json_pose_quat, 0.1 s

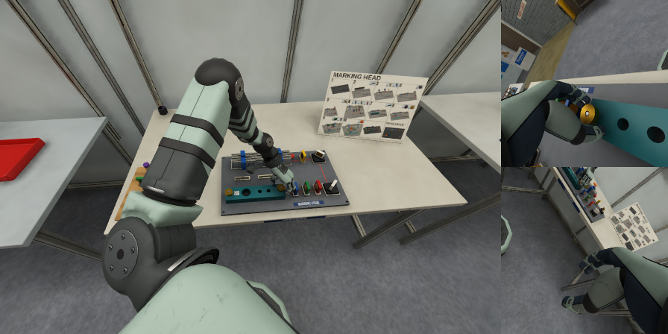R 322 -485 182, 0 0 -100, 57 82 0, 51, tips 12 8 104, 20 71 105, 5 71 105, -8 34 56. L 467 198 59, -1 0 -100, -15 99 0, 41, tips 13 -13 104, 20 -67 105, 5 -66 105, -8 -34 55. Base. Head 40 52. Camera 112 48 654, 47 40 -78, 64 -76 0
{"right": {"position": [0.322, -0.485, 0.182], "rotation": [0.001, 0.301, 0.953, 0.001], "gripper": 0.051, "thumb": [0.012, 0.008, 0.104], "index": [0.020, 0.071, 0.105], "middle": [0.005, 0.071, 0.105], "ring": [-0.008, 0.034, 0.056]}, "left": {"position": [0.467, 0.198, 0.059], "rotation": [0.005, 0.074, -0.997, 0.000], "gripper": 0.041, "thumb": [0.013, -0.013, 0.104], "index": [0.020, -0.067, 0.105], "middle": [0.005, -0.066, 0.105], "ring": [-0.008, -0.034, 0.055]}, "base": [0.000, 0.000, 0.000], "head": [0.700, 0.901]}

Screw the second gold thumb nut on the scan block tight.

{"right": {"thumb": [0.012, 0.007, 0.105]}, "left": {"position": [0.468, 0.198, 0.058], "rotation": [0.001, 0.319, -0.948, 0.001], "gripper": 0.042}}
